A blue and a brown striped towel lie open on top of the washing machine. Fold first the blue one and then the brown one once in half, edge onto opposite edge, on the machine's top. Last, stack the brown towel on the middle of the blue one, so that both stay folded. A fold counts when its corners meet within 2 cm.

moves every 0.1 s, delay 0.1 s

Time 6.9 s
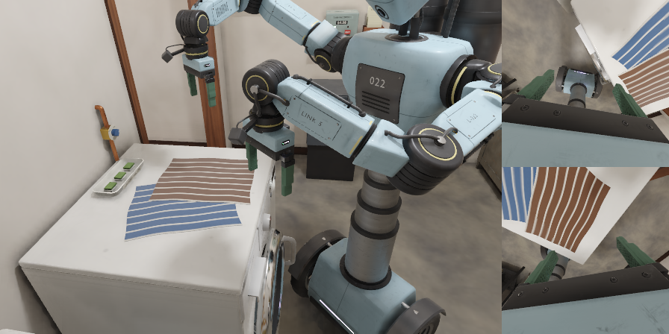C533 R459595492500600500445500583110e502529552 L504606397500600500444500583110e567578368

hold
R500500501
R499500504
R498500509500501501500
R496499514499503501500
R495499519498504501500e507504515
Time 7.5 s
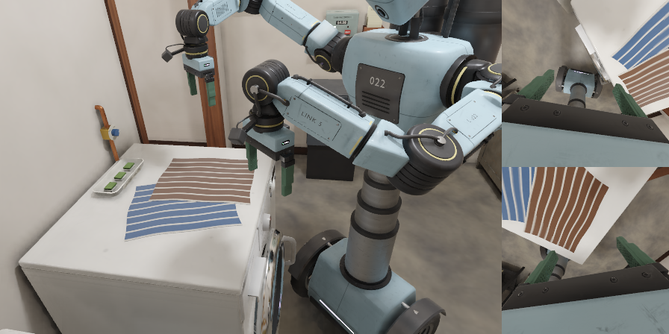C533 R459595494500600500445500584110e503530554 L504606397500600500444500583110e567578368

R494501525498504501500e509506519
R495503528498504501500e509510522
R496506531498505501500e510514525
R497509532497505501500e511517526
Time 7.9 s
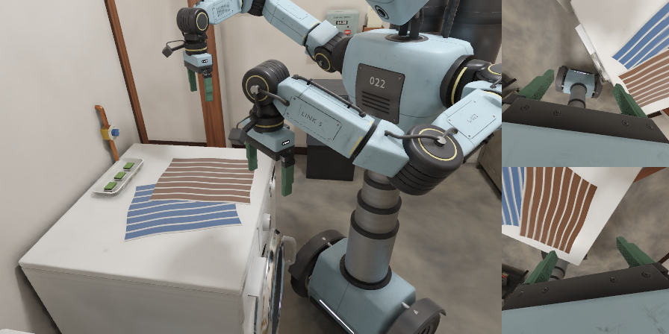C533 R456596506498600497451502587110e507534565 L504606397500600500444500583110e567578368

R499512531496504500500e511521526
R502516527496503499500e510526525
R504522523495503498500e509531523
R505526517494501498500
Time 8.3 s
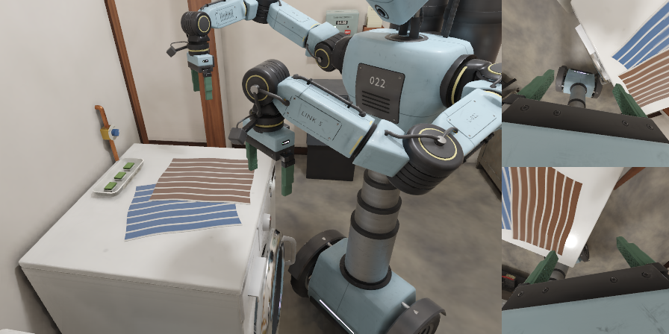C533 R456600517498600491456507590110e511542574 L504606397500600500444500583110e567578368

R506529508494499498500
R507531500494497498500e501539510
R507532494495494497500e499540506
R505530490496492498500e495536500
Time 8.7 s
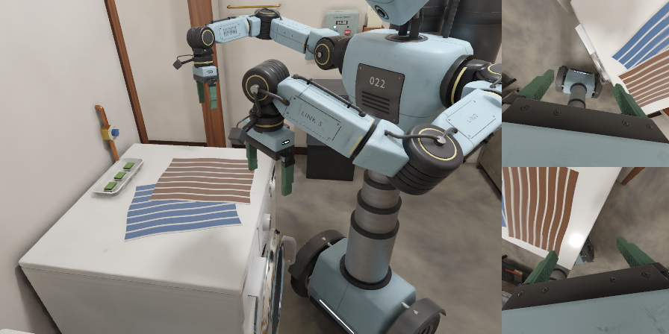C533 R459613522501598482456517588110e514560582 L504606397500600500444500583110e567578368

R504529488497490499500e493533497
R503527486498488499500e491529493
R502524482499486500500e488526488
R501522477500485500500e485523484
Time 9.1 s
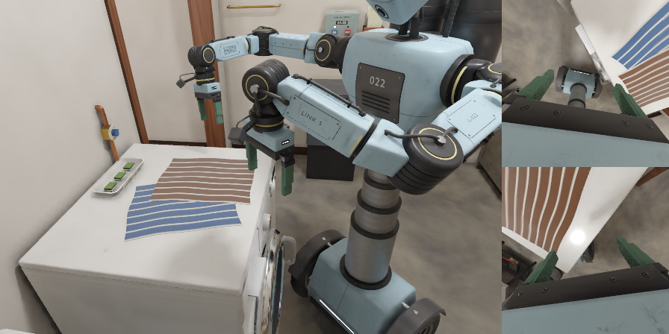C533 R461626517507597477444523579110e511574580 L504606397500600500444500583110e567578368

R501520474501484501500e484518482
R501516473501483502500e484514481
R501513472502483503500e483513478
R500509472503483504500e483509477
